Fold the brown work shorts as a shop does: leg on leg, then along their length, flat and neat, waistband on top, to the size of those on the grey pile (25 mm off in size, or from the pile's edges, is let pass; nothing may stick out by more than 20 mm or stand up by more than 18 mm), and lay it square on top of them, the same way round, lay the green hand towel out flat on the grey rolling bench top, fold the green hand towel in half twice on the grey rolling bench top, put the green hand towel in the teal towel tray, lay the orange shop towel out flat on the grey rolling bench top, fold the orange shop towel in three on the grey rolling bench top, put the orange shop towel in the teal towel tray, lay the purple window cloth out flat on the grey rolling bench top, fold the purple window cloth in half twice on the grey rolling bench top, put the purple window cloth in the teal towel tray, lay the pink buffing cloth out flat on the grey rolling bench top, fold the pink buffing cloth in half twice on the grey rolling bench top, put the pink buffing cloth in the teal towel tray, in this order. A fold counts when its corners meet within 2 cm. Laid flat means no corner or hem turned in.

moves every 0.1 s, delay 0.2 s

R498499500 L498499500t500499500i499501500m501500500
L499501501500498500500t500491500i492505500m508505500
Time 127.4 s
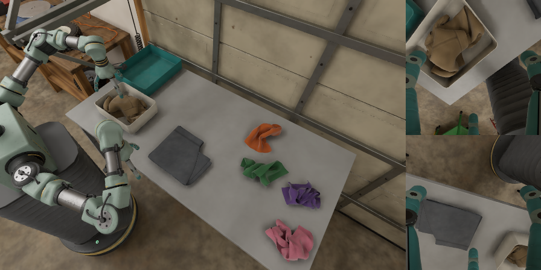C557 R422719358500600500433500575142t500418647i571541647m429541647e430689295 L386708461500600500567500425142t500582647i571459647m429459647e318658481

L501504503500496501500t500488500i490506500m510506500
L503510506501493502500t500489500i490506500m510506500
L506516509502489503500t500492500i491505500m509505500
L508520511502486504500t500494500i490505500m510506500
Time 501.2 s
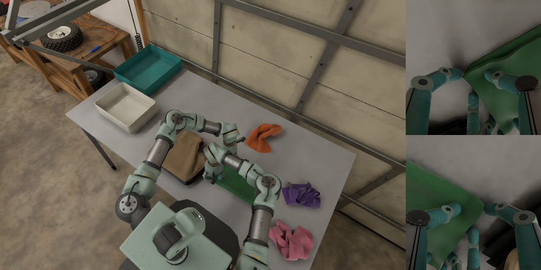C557 R516782373505600498417505555039t500471647i523513647m477514646e562707326 L535781400503600497583496445037t500527647i523486647m478487647e470692391

R499501499i495497500m504497500 L499501499t500495500i495503500m505503500
Rt500498500i495497500m504497500 Lt500495500i495503500m505503500
Ri495497500m504497500 Lt500500499i495503500m505503500
Ri495497500m504497500 Lt500501500i495503500m506503500
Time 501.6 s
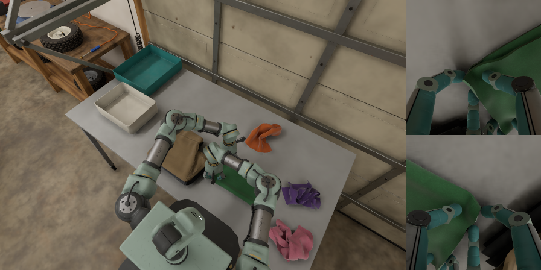C557 R516782373504600498417505555032t500471646i517510647m481511647e562707326 L535781400503600497583496445026t500523647i518490647m483490647e470692391

Ri495497500m504497500 Li495503500m506503500
R500500499i495497500m505497500 Li495503499m506504499
Ri495497500m505498500 L499501499i495503499m507504499
Ri495497500m505498500 Li495503500m507504499
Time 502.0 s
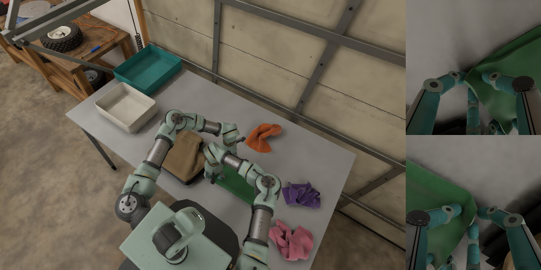C557 R516782373504600498417505555024t500471646i512507647m485508647e562707326 L535781400503600497584496445019t500524647i512493647m487493648e470692391

R500501498i495497499m505497499 Li496503500m506504499
Ri494497499m505497499 Li495503500m507504499
Ri495497500m505497500 Li494503499m507504498
Ri496497500 Li493503499m508504498
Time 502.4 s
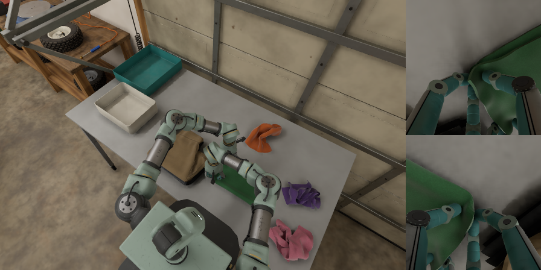C557 R516782373504600498417504555016t500471646i506504647m490506646e563707326 L535781400503600497584496445013t500524647i509496648m492495648e470692391

Ri495497500m505497500 L499501499i492503499m504502498
Rm506497499 Lt500499500i493502498m505502498
R500501498500500501500m507496499 Lt500495499i491503495m510505495
Rm507496498 Lt500492497i488505492m515507491
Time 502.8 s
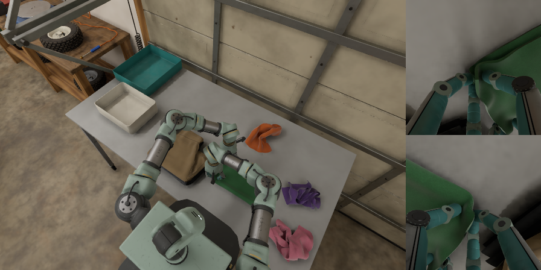C557 R516781373504600499417504555012t500471646i504502648m492504648e563707326 L535781400503600497583496445011t500524647i507498649m491497649e470692391

R500501498t500503500i492497496m507496496 Lt500491497i486506491m517507491
Rt500507499i488494493m511494493
Rt500509497i486494491m513493491
hold
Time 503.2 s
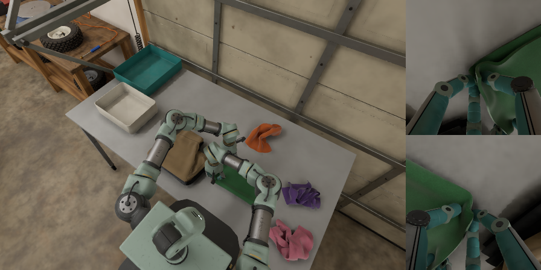C557 R516781373504600498417504555010t500472646i503500648m494502648e563707326 L535781400503600497583496445004t500521646i504499647m495499648e470692391

hold
Rt500505499
Rt500505499i487496492m514496492 L499500499t500493497m514506492
R501497498i486496492m515495492 L500497498t500492497m514506491
R502493497501500500500t500506498 L502494497i488505492
R504488496 L504488495501499500500
R506484494502500500500 L507483493
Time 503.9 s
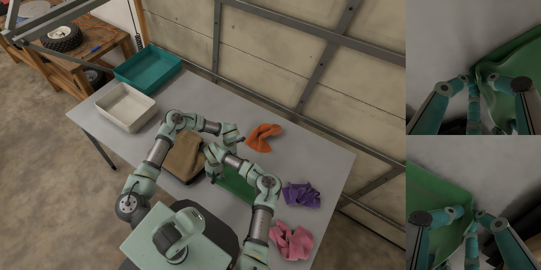C557 R516781373504600498417504555007t500476645i503497647m494500647e563707326 L535781400503600497584496445004t500520646i504499647m495499647e470692391

R509480492502500501500 L510479491502500501500
R510478490502500502500 L512479489502500502500
R512479489502500503500 L515480488502500503500
R513481488502500503500 L515481488502500503500
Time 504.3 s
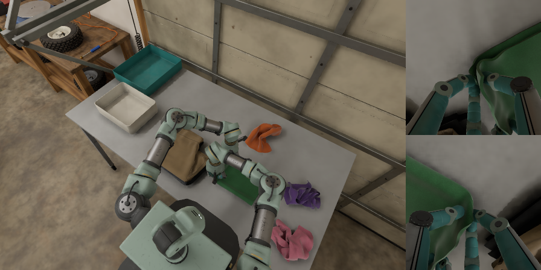C557 R518776371503600501416503555006t500477645i503497647m494499647e569703324 L538776398502600499584498445004t500520646i504499646m495499647e473687390

R514484488502500503500 L515484489502500503500
R514487489501500503500 L513485490502500503500
R512490492 L510489492
R510492494500500501500 L508491493501500501500
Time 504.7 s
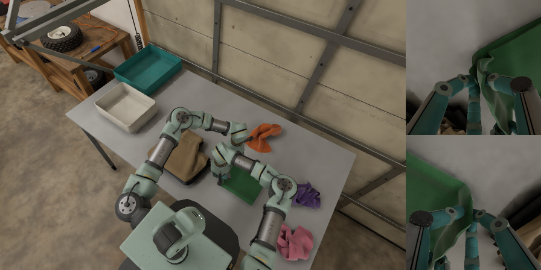C557 R523769368500600503417498555006t500477645i503497647m494499647e577700320 L543769394498600501584502446004t500520646i504499646m495499647e479683386

hold
hold
hold
hold
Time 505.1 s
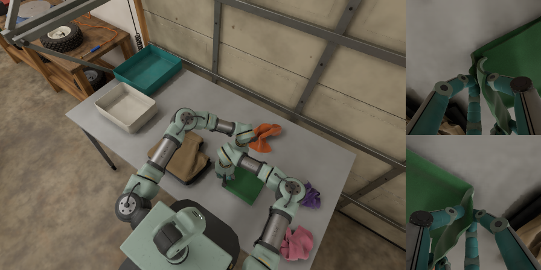C557 R527767366498600503417497555006t500477645i503497647m494499647e580699318 L546767393497600502584504446004t500520646i504499646m495499647e482682385

hold
R502496497501499501500 L502495497501500501500
R505493494 L505492495
R509488491502500502500 L510487492501500502500
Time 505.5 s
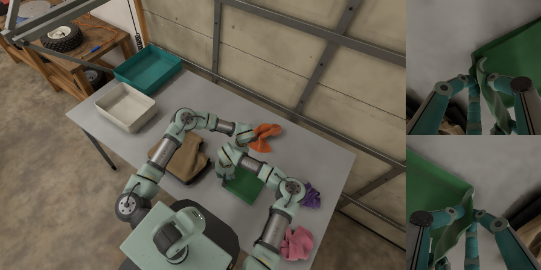C557 R526767366498600503417497555006t500477645i503497647m494499647e580699318 L546767393497600502584504446004t500520646i504499646m495499647e482682385

R512485488502500502500 L514486489501500502500
R516484486502500503500 L518486486502501503500
R519486485502500503500 L520488484503501503500
R522491484502500504500 L522492484503501503500
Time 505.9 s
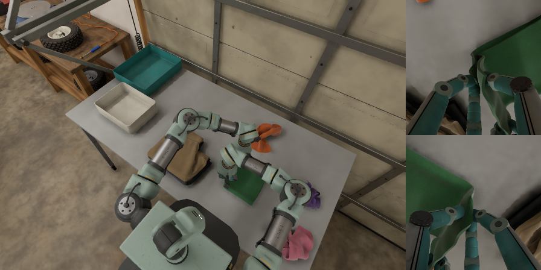C557 R530763364496600506416493554006t500477645i503498647m494499647e586697314 L549763390495600503584506446004t500520646i504499646m495499647e487679382

R523497482502500504500 L523497484503500503500
R523505481502499504500 L523504484502500504500
R521512482502499503500 L522510484502500504500
R520516483502500503500 L521514484502500503500
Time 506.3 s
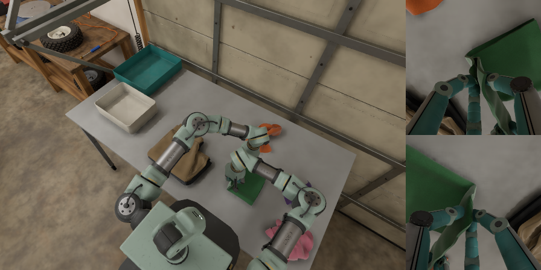C557 R538761358491599508417488554006t500477645i503498647m494499647e596698305 L558761385490599507583512445003t500520646i504499646m495499647e498680375

R520517484502500503500 L519516485503500503500
R519517485502500503500 L517516486503500503500
R518517486502500503500 L516517487503500503500
R516517487502500503500 L515516488503500502500
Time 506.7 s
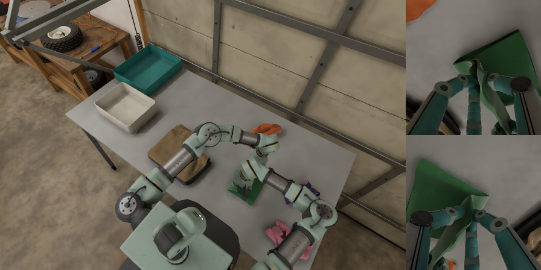C557 R545766353487599511417484553006t500477645i503498647m494499647e602703298 L565766380486599509582516446003t500520646i504499646m495499647e506684369

R514516489502500503500 L514516490502500502500e521530477
R511512492502500502500 L511512492502500502500
R508509494 L507509493
R503504497 L503503496
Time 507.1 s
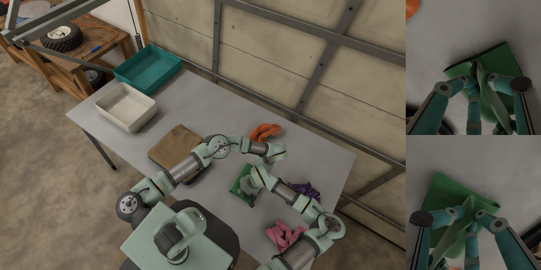C557 R552773348483598514418478553006t500477645i503498647m494499647e609710287 L572773376482598512582521446003t500520646i504499646m495499647e516695359

R500501498500500500500 L499501498
hold
hold
hold
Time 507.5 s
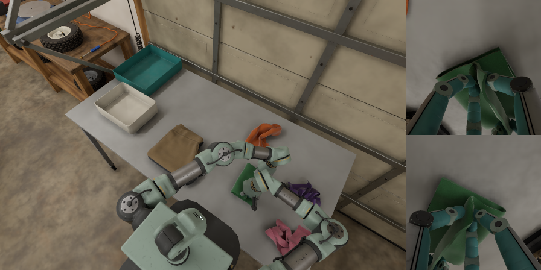C557 R554775347482597514418477552006t500477645i503498647m494499647e609711286 L574775375481597513581523446003t500520646i504499646m495499647e517696357

hold
hold
R498499500
R497499500 L496499500
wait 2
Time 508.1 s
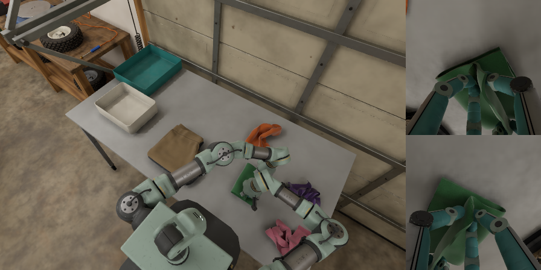C557 R554775347482597514418477553006t500477645i503498647m494499647e609711286 L573775375481597513581523446003t500520646i504499646m495499647e517696357

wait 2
Rt500503499i491499494m510498494 Lt500495498i493503495m509503494
Rt500500501i505507499m497506498 Lt500501500i506495499m496496498
Rt500497501i517514499m486512499 Lt500505501i516489500m485490499
Rt500497502i519514500m484512500 Lt500506501i518489501m482489500
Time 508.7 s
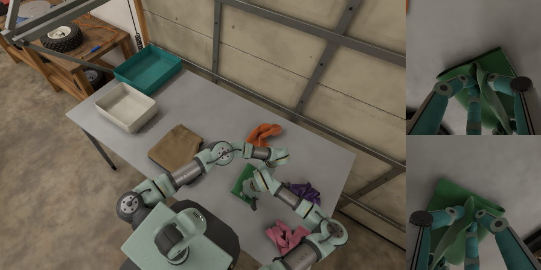C557 R553775347482597514418477553006t500477645i504499647m494501647e609711286 L573775375481597513581523447005t500520646i505498646m495497647e517696357

Rt500497501i517511500 Lt500506501m483490500
Rt500499501i509505501 Lt500502500m492495500
Ri503502500 Lm498499500
hold
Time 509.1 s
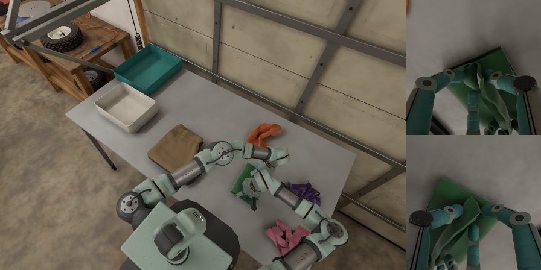C557 R553775347482597514418477553035t500474647i522513646m479512647e609711286 L573775375481597513581523447036t500526647i522487647m477487646e517696357

R500499500499500499500 L498499498499500499500
R501499501498500496500 L499499496497500497500
R503499500495501493500e497496507 L502500493495500493500e491505512
R505500498493501490500e492485516 L505501491493500490500
R508501494492501489500 L508502491492500488500
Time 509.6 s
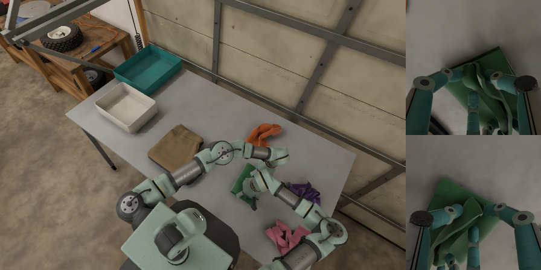C557 R554775347485598513417480553036t500474647i523513646m478513647e608710288 L574775374483598511582520446036t500526646i523487647m478487646e515696359

R511501492492500487500 L510502491492500488500
R513500490492500488500 L512501490492500488500
R514499490493500490500 L513500489493500490500
R514500489494500492500 L513499489494500491500
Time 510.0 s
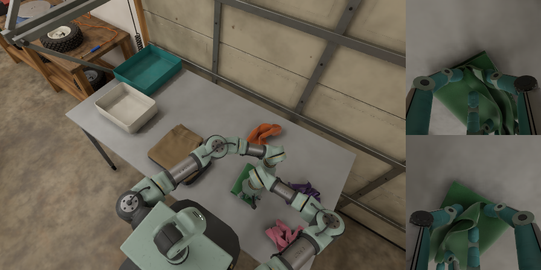C557 R557776345496600504416495555036t500474647i523513646m478513647e606705292 L577776371496600503583505445036t500526646i523487647m478487646e512697364

R514500489495500493500 L513499489495500492500
R513500489496500493500 L511500490496500493500
R512499490497500494500 L510500491497500494500
R509499492497500495500 L508499493497500496500
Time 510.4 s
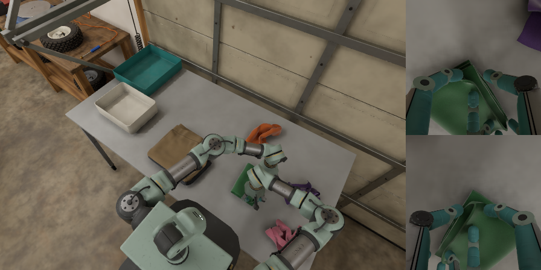C557 R564777341509600496417510554036t500474647i523513646m478513647e605700294 L583777367508599494583490445036t500526646i523487647m478487646e510700366

R507499494497500496500 L506499493498500497500
L503499495499500498500
hold
hold
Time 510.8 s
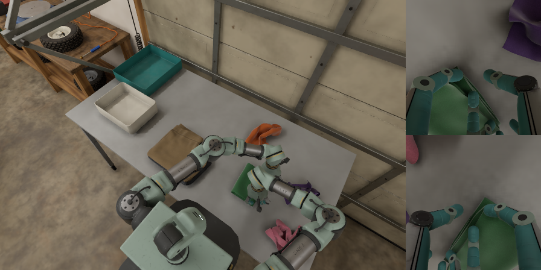C557 R568777338515599492417516554036t500474647i523513646m478513647e605698294 L587777364513599491582484446036t500526646i523487647m478487646e510702365

hold
R499496500 L497496499
R500493500 L496492499499499499500
R500489501 L494488499
R498487502500501500500 L491486501
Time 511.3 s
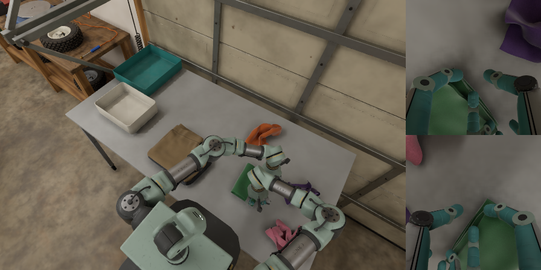C557 R568777338515599492418517554036t500474647i523513646m478513647e605698294 L587777364514599491582483446036t500526646i523487647m478487646e510702365

R494489505 L488488504
R489493508 L485492508
R486498510 L484497509
R486502510 L485501509
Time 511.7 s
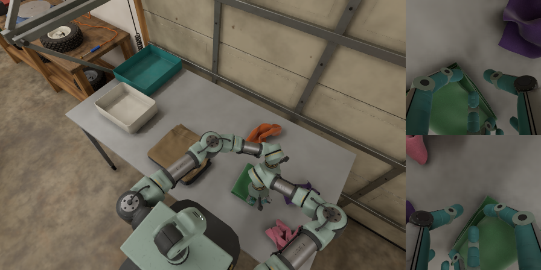C557 R568773339515599492418517555036t500474647i523513646m478513647e605696294 L585773364515598490583482446036t500526646i523487647m478487646e507699369

R490507506 L490506506
R495511502 L494511502
R498511499 L498512499
R499508498 L498509498
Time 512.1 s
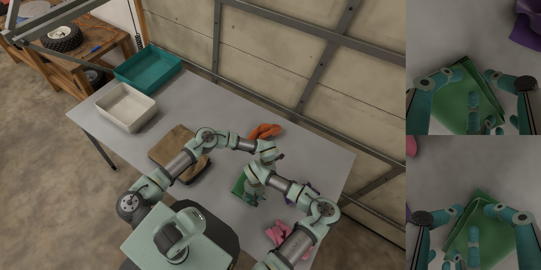C557 R563774343515599492418517555036t500474647i523513646m478513647e601698299 L580774368515598490583482446036t500526646i523487647m478487646e503699373

R499504498 L498504498
L498501499
hold
hold
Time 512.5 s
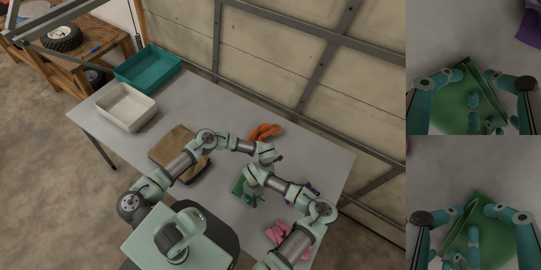C557 R563777342515599492418517555036t500474647i523513646m478513647e601700299 L580777368515598490583482446036t500526646i523487647m478487646e503701373

Li499500499
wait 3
L499498499
Rm501499499
Li500500501
Lm499499501
hold
hold
R499499500 L499499499
Rm500501500 L499500499
R499500500
R499501499m499501501
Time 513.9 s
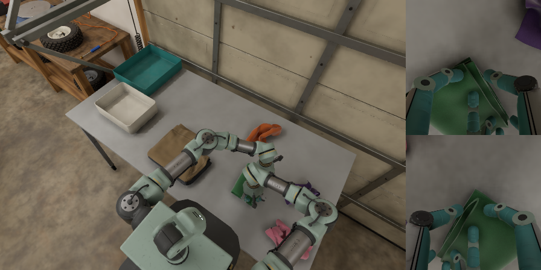C557 R563777342515599492418517555036t500474647i523513646m478512646e601700299 L580777368515598490583482446036t500526646i522487647m477487647e503701373

hold
R500501499 L499500499i501501500m500501500
hold
hold
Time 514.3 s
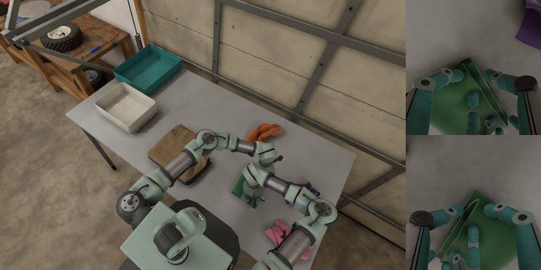C557 R563778342515599492418517555036t500474647i522513646m478513647e601700299 L580778368515598490583482446036t500526646i522487647m477487647e503701372

L499500499m500500499
R501500498 L500500498
Ri500499501 L501500497
R502500497 L501499497
R502499497 L501499497i500499499
R502499497500500499500 L501499497
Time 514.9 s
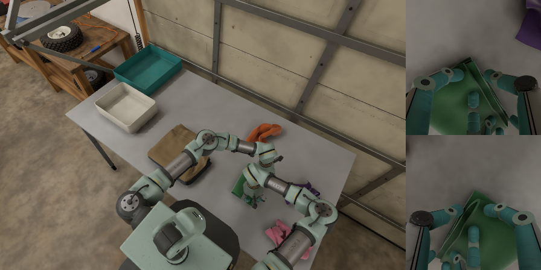C557 R564778342515599492418517555036t500474647i523513647m478513647e602700298 L581778367515598490583482446036t500526646i522488647m478487646e504701372

R501499498 L501500497i500499500m500500501
hold
R500500499
L499499500
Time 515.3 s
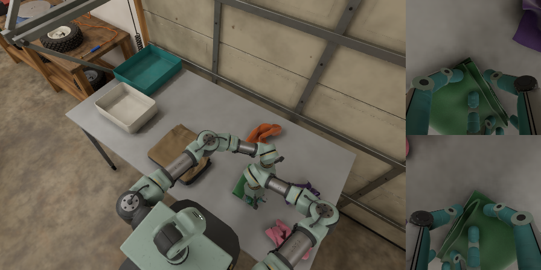C557 R565778341516598492418517555036t500474647i522513647m478513647e602700298 L582778366515598490583482446036t500526646i522487646m478487646e505702371

Ri500500499
Rm499500500
R500498499 L499498499
R500497498 L500497498
R502496497 L501497497m499500500
R504497495 L503497495i501501501
